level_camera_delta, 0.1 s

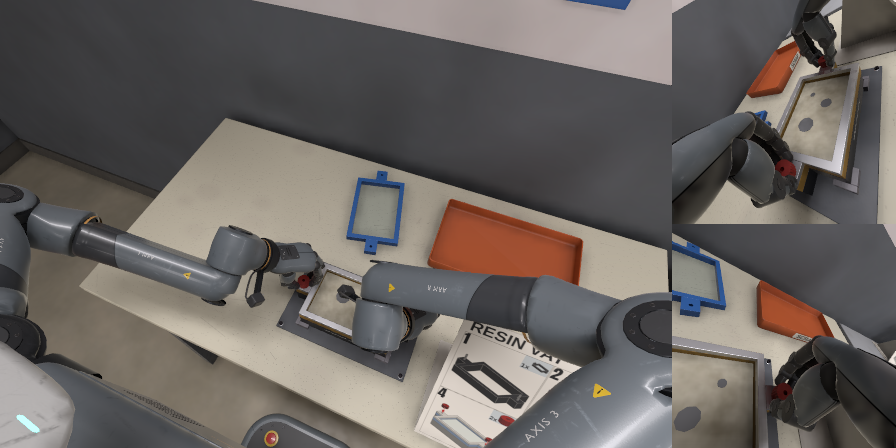R 120 758 261, 0 100 -1, 82 0 57, 18, tips 17 29 123, 25 62 124, 6 64 124, -14 42 56. L -94 757 352, 0 100 -1, -91 -1 -40, 18, tips 16 -29 123, 25 -62 124, 6 -64 124, -13 -42 57. Base. Camera 1699, -3 83 55, 100 3 0

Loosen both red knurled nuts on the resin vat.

R500499499500453500485t502521493i499488496m500488495r500500501 L501500501501452500485t503480493i499511496m500511496r500500500 B500500500
